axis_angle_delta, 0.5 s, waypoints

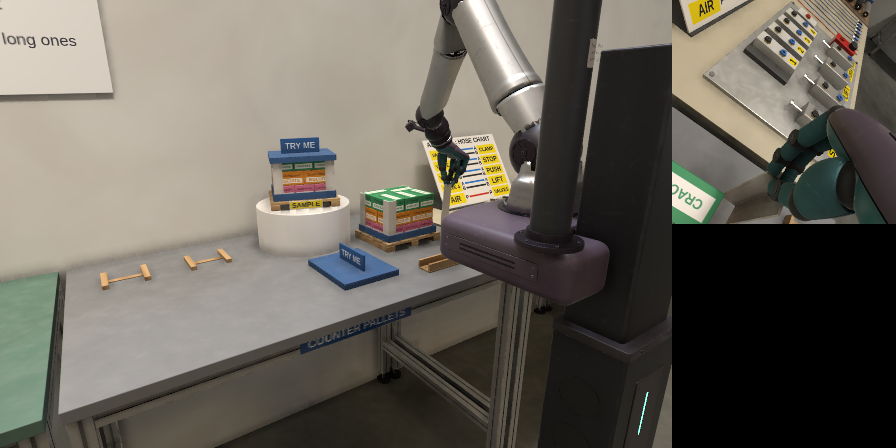R 529 -249 1011, 2 1 -100, 6 -100 -1, 0, tips 15 40 124, 23 55 125, 6 53 125, -10 43 56, -22 42 51. Base. Camera -390 695 1275, 82 -48 -29, -51 -86 -3

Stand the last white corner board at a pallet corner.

position: 2.7 1.0 -0.2; rotation: -0.04 -0.17 0.99 1.2; gripper: 0.0; thumb: 0.0 1.1 -0.4; index: -0.1 -0.6 -0.2; middle: -0.1 -0.6 -0.3; ring: 0.0 0.0 0.0; little: 0.0 0.0 0.0
base: 0.0 0.0 0.0
